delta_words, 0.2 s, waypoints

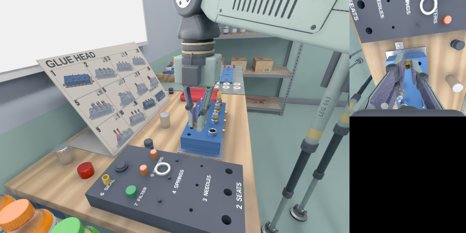R 41 201 340, -1 100 -1, -90 0 43, 11. Base. Camera 277, -3 48 88, 100 6 0

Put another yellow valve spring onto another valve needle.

R right 26 up 8 away 47 tipaway 0 close 5
